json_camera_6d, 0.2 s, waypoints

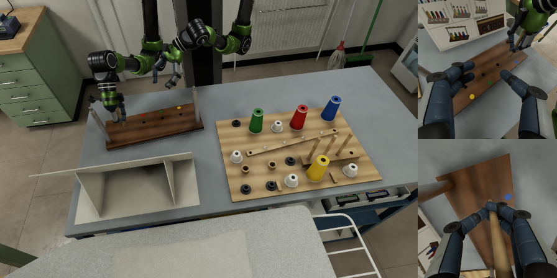R -355 -79 1000, 3 60 80, -8 -80 60, 0, tips 0 -5 144, 12 5 145, -12 5 145. L -184 -226 982, -36 93 3, -89 -35 30, 44, tips 0 31 145, 12 -30 147, -12 -30 147. Base. Camera 813, -4 -60 -80
{"right": {"position": [-0.355, -0.079, 1.000], "rotation": [-0.996, 0.087, -0.022, -0.083, -0.795, 0.600], "gripper": 0.000, "thumb": [0.000, -0.005, 0.144], "index": [0.012, 0.005, 0.145], "middle": [-0.012, 0.005, 0.145]}, "left": {"position": [-0.184, -0.226, 0.982], "rotation": [-0.292, -0.079, -0.953, -0.888, -0.348, 0.301], "gripper": 0.044, "thumb": [0.000, 0.031, 0.145], "index": [0.012, -0.030, 0.147], "middle": [-0.012, -0.030, 0.147]}, "base": [0.000, 0.000, 0.000]}

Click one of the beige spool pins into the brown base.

{"right": {"position": [-0.354, -0.077, 1.004], "rotation": [-0.996, 0.087, -0.022, -0.083, -0.796, 0.600], "gripper": 0.000, "thumb": [0.000, -0.003, 0.143], "index": [0.012, 0.004, 0.145], "middle": [-0.012, 0.005, 0.145]}, "left": {"position": [-0.184, -0.227, 0.982], "rotation": [-0.292, -0.079, -0.953, -0.888, -0.348, 0.301], "gripper": 0.045, "thumb": [0.000, 0.032, 0.145], "index": [0.012, -0.030, 0.147], "middle": [-0.012, -0.030, 0.147]}, "base": [0.000, 0.000, 0.000]}
